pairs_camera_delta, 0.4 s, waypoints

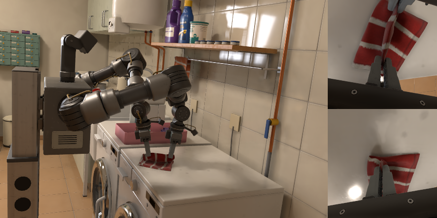R 32 214 1490, -21 96 18, 6 19 -98, 4. L -72 204 1482, 15 97 18, 6 18 -98, 7. Base. Camera 1375, 8 -98 -18

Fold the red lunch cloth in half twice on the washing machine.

R: position x=+0 y=+7 z=-10 rotation rx=+0.0 ry=+0.1 rz=+0.0 grip=-4 | L: position x=+0 y=+7 z=-7 rotation rx=+0.0 ry=+0.1 rz=-0.6 grip=-1 | base forward=+0 left=+0 turn_left=+0.0
